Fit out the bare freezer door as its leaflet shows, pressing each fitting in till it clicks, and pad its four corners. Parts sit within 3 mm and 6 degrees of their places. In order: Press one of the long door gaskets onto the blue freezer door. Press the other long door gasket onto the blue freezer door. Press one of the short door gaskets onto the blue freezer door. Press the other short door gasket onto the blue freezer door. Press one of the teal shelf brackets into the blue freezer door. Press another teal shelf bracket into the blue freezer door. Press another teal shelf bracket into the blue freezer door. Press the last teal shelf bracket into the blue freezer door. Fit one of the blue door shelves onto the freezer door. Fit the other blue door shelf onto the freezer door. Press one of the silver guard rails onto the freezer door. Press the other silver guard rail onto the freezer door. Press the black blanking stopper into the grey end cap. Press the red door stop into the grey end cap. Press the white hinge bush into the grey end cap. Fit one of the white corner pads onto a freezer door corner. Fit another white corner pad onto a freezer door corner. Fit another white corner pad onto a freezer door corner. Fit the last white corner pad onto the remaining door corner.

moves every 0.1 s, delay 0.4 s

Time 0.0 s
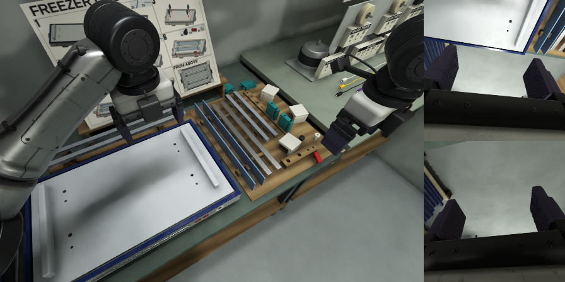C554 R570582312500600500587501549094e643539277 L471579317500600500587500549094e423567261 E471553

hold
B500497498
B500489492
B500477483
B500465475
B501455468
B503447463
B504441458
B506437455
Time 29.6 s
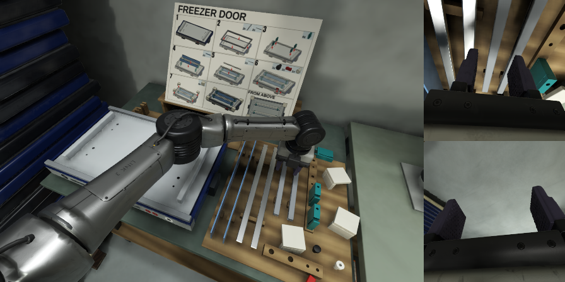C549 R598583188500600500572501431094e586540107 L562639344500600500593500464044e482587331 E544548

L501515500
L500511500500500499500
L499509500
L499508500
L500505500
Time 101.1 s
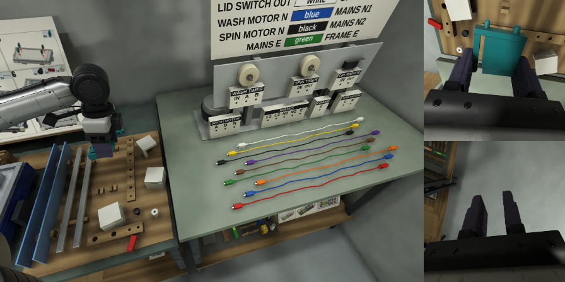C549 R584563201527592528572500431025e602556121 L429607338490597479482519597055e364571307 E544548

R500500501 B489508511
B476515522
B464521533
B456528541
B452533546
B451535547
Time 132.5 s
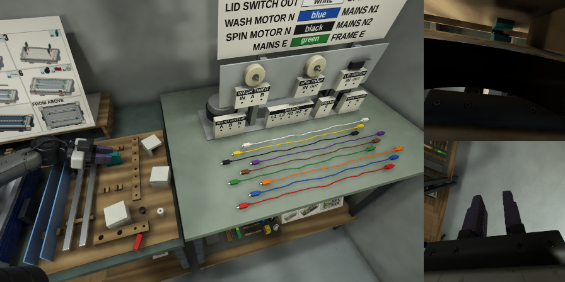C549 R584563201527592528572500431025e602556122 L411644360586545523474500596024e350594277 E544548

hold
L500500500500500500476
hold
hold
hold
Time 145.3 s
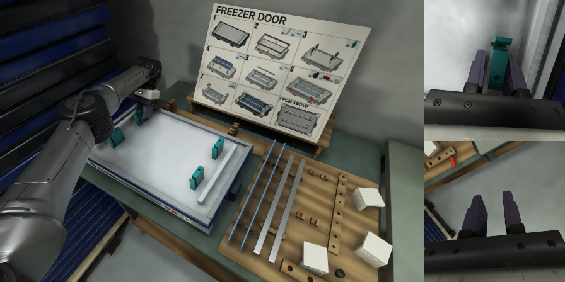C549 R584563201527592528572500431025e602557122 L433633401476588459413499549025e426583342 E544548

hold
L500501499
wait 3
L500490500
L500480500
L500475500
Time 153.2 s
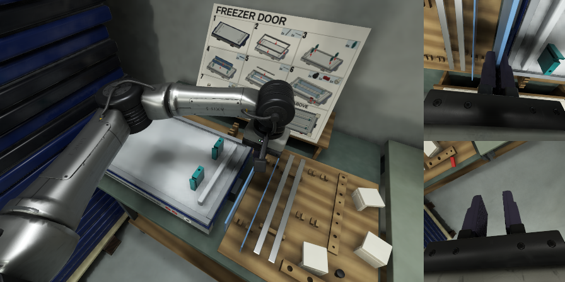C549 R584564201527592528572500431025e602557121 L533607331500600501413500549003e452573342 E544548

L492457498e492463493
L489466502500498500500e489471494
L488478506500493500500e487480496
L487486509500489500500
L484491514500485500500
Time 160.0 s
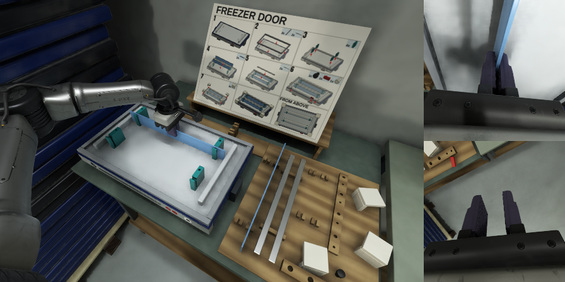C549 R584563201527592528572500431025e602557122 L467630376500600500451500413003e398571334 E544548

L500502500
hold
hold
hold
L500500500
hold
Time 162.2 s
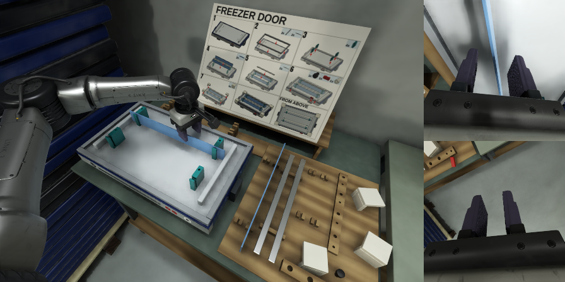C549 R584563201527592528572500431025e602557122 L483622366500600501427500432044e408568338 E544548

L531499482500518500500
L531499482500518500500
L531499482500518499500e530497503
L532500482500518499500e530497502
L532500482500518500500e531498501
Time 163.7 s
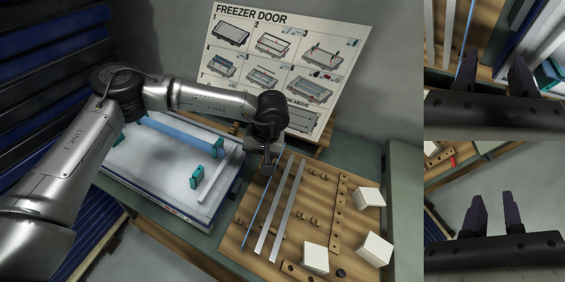C549 R584562201527592528572500431025e602556122 L536619335500600500405500532044e454564341 E544548

L507508497
L502503498500500500500
L500500500
hold
L500502500500500500478
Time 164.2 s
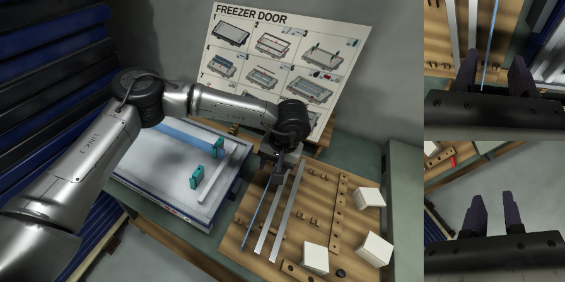C549 R584562201527592528572500431025e602556122 L545622330500600500413500549044e464566339 E544548

L500513500
L500525500
L500532500
L499534500
L500531500
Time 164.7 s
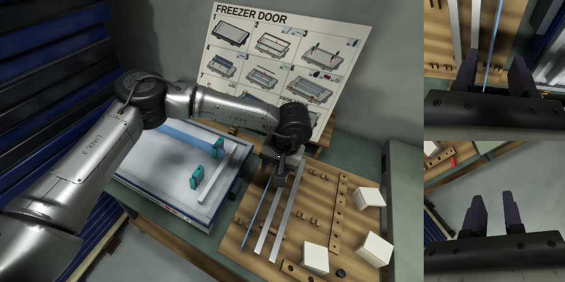C549 R584562201527592528572500431025e602556122 L545623330500600500413500549044e464567339 E544548

L500526500
L500521499
L500516500
L500513500
L500510500
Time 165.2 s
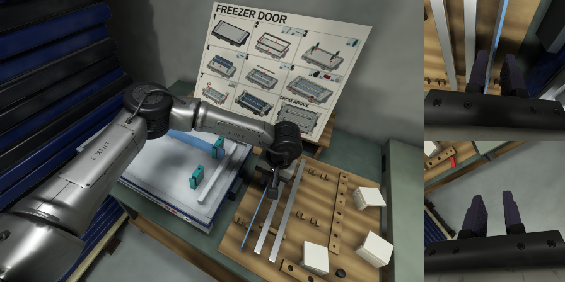C549 R584562201527592528572500431025e602556122 L545638330500600500413500549022e466575339 E544548

L500506500
hold
hold
L500500500500500500478
hold
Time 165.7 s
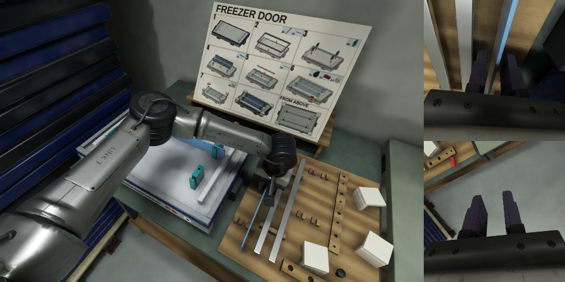C549 R584562201527592528572500431025e602556122 L545647330500600500413500549022e466579338 E544548

hold
hold
hold
hold
L500498500
L500493500
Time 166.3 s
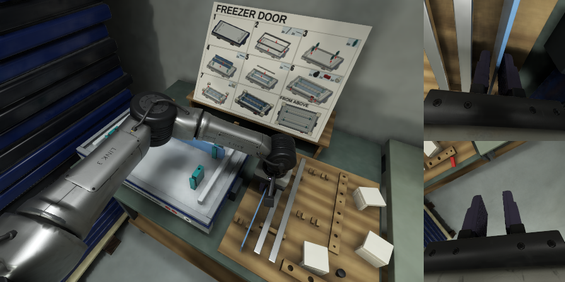C549 R584562201527592528572500431025e602556122 L545648330500600500413500549011e466580338 E544548

L500488500
L500484500
L500482500
L500477500
L500473500
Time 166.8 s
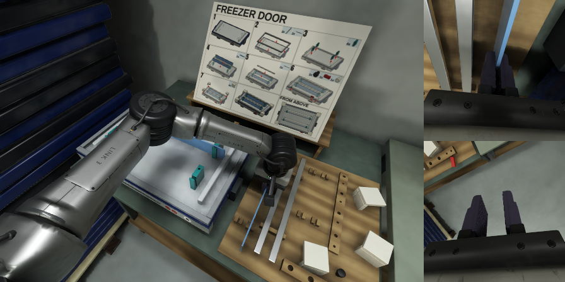C549 R584562201527592528572500431025e602556122 L545646330500600500413500549003e466579338 E544548

Re500500500 L500466500e497480501
L500460500e498476500
L500456501
L500457501
L500461500
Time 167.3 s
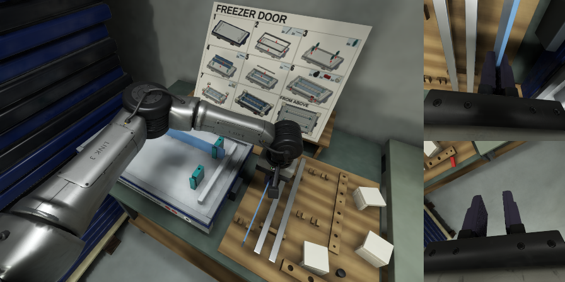C549 R584562201527592528572500431025e602556122 L545634329500600500413500549003e465574339 E544548

L500469499
L500482500
hold
hold
hold
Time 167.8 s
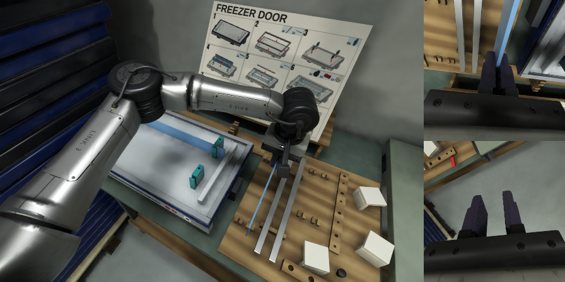C549 R584562201527592528572500431025e602556122 L545611329500600500413500549003e464562339 E544548

B500498504
B501494515
B503488532
B505481548
B505476559
B504473566
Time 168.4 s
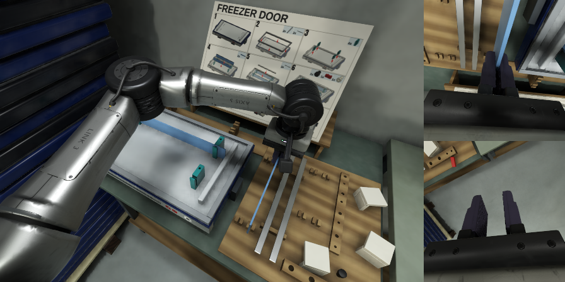C549 R584562201527592528572500431025e602556122 L545609329500600500413500549003e464559338 E544548

B503473568
B502474566
B501477559
B500481547
B499487532
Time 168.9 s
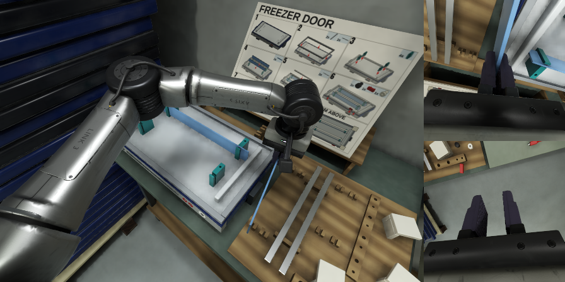C549 R584562201527592528572500431025e602556122 L545609330500600500413500549003e463560338 E544548

B499494515
hold
L500499501
hold
hold
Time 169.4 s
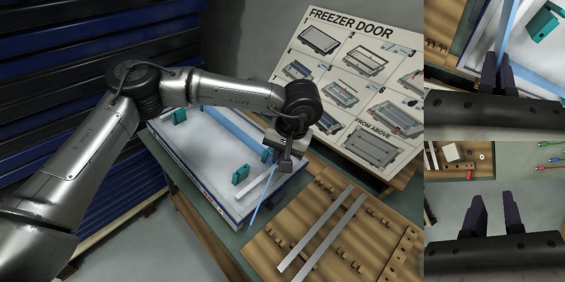C549 R584562201527592528572500431025e602556122 L545609329500600500413500549003e464560339 E544548

hold
hold
Re499496498 L493500505500495500500
L485500510500490500500
L477500514500487500500
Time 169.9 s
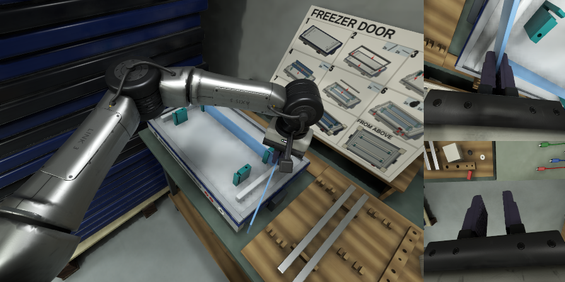C549 R584562201527592528572500431025e602556122 L545608329500600500413500549003e464559338 E544548

L473501515500486500500
L473499516501486500500
L475500516501487500500
L480500513500488500500
L484500510500488500500
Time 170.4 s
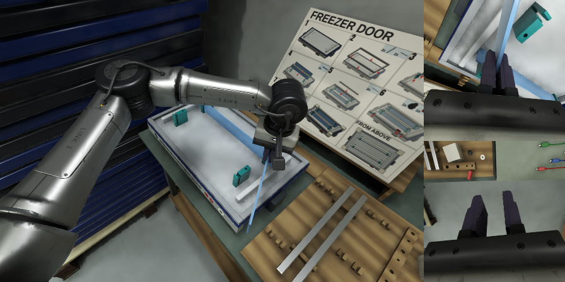C549 R584563201527592528572500431025e602557122 L540610333500600500407500537003e458560340 E544548

L483500510500487501500
L480500513501485500500
L476500516501483500500
L474500517500482500500
L474501516500482500500e475497499
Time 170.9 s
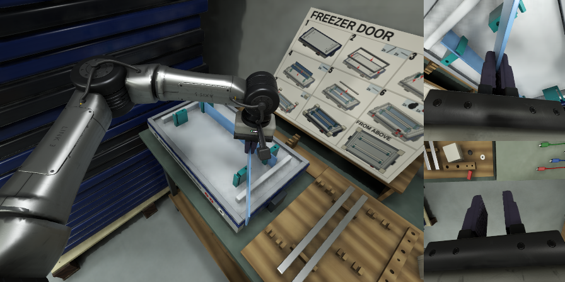C549 R584563201527592528572500431025e602556122 L527610341500600501401500511003e445561342 E544548

L475500515501482500500e478499499
L479500513501484501500e482501499
L482501511500486501500e485502499
L481501512500488500500e483501498
L478500514500489500500
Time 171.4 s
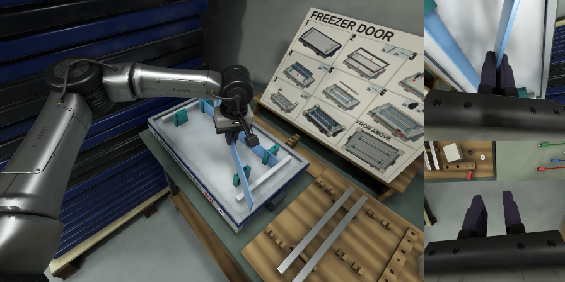C549 R584563201527592528572500431025e602557122 L514611350500600502402500479003e433561342 E544548

L476500515501487500500
L476500515501485500500
L481501512500486501500
L486502508500488501500
L489507506500493500500
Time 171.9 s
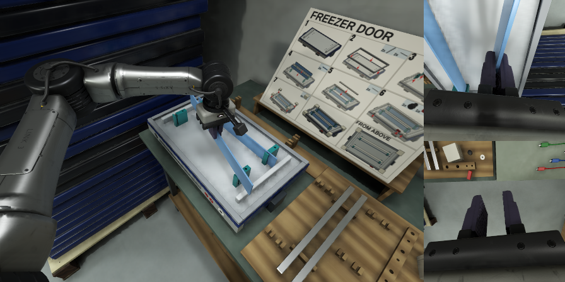C549 R584564201527592528572500431025e602557121 L503611357498600502411500455003e423562341 E544548

L490511506500497500500
L494508504
hold
L501500500
hold
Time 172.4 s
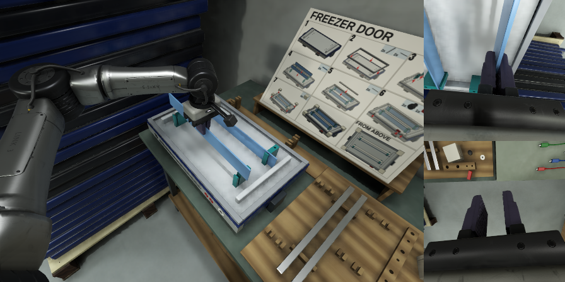C549 R584564201527592528572500431025e602557121 L494613362498600503422500438003e416564340 E544548

hold
L499503500
L499505500
L500507499
L500507499
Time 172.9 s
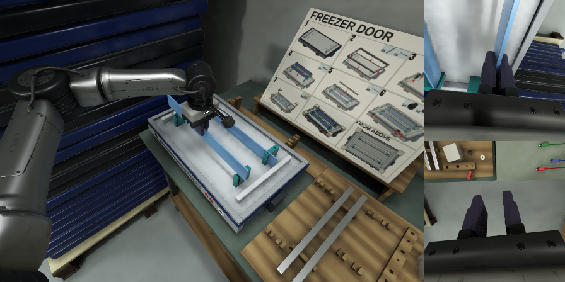C549 R584564201527592528572500431025e602557121 L493615363497600503422500438003e415564340 E544548

L500509500
L499511500
L500512500
L500512500
L500513499500500500500
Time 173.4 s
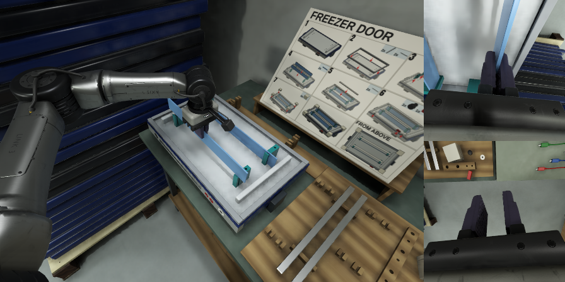C549 R584564201527592528572500431025e602557121 L493618363498600502422500437003e415566340 E544548

L500511499
L502507497
L504502495
L503500496
hold
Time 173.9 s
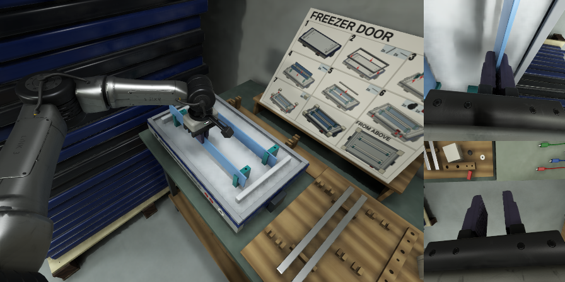C549 R584564201527592528572500431025e602557121 L493625363498600503422500438003e415568340 E544548

hold
L501503499498500499500
L501507499497500498500e500501500
L501510499
L501511499499500499500
